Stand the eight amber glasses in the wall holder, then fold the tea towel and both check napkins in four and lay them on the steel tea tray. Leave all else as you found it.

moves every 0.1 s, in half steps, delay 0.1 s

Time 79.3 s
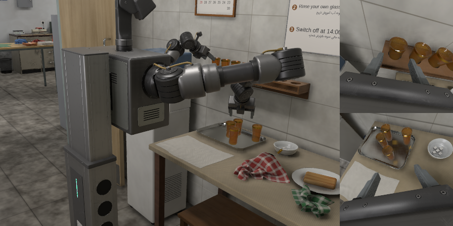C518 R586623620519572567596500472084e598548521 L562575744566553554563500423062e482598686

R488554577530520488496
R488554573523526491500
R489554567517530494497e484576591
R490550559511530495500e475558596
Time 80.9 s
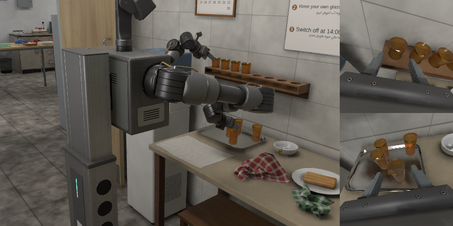C518 R582647650555553565576500435070e590586558 L562575744566553554563500423062e482598686

R523530525e493490523
R524532529
R522530529
R517526520
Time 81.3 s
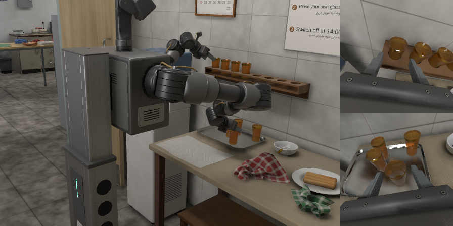C518 R587654656555553564576499435070e587585564 L562575744566553554563500423062e482598686

R512518514
R507508507
hold
hold
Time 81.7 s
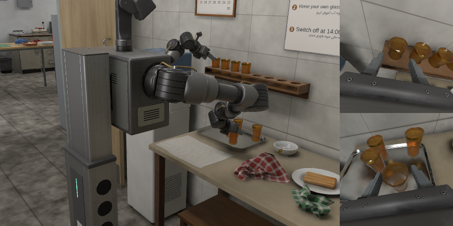C518 R589657659555553564576500435070e586586565 L562575744566553554563500423062e482598686

hold
R500500500500500500497
hold
hold
R500500500500500500497
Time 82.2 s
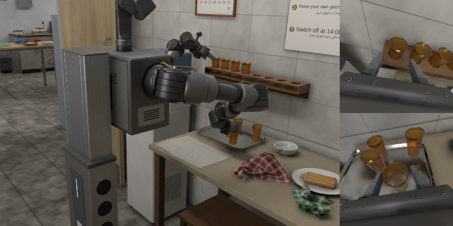C518 R589657659555553564576500435067e586586565 L562575744566553554563500423062e482598686

hold
R500500500500500500497
hold
R498498500500500500497
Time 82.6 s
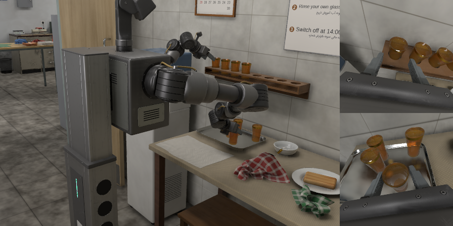C518 R589657659555553564576500435061e586586565 L562575744566553554563500423062e482598686

hold
R500500498500500500497
hold
R500500500500500500497
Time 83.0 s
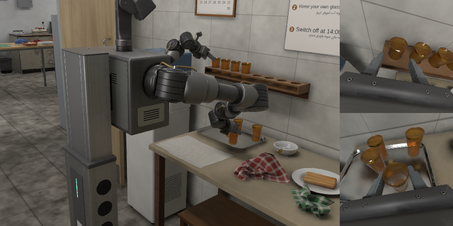C518 R589657659555554564576500435055e586586565 L562575744566553554563500423062e482598686

hold
R500498500500500500497
hold
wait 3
R500490500
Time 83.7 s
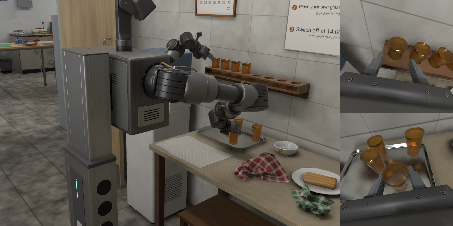C518 R589657659555554564576500435052e586586565 L562575744566553554563500423062e482598686

R500478500
R500464500e509480495
R498452500
R498436500
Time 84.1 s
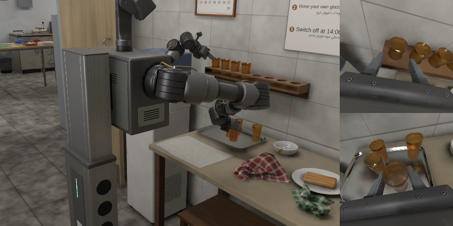C518 R589650659555553564576500435052e588583564 L562575744566553554563500423062e482598686

R500424500e509476491
R504412503e508466497
R505404507502500498500e504464501
R508402513e505460507
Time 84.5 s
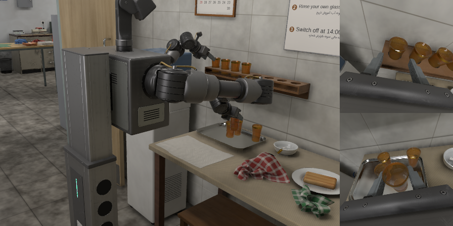C518 R590633660555553565576500435052e589577562 L562575744566553554563500423062e482598686

R512402520500498500500e503454510
R515402524e498444516
R519404527500498500500e496442514
R518406529500498500500e494440515
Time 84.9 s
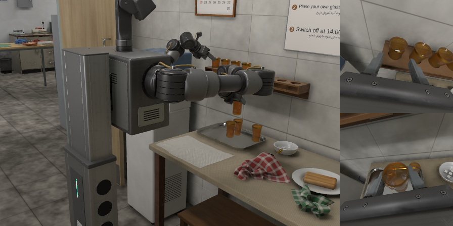C518 R593612664554553565577500436052e589566565 L562575744566553554563500423062e482598686

R518406529500498500500
R518406529500498500500
R518406529500498500500
R516404528500498500500e484442514
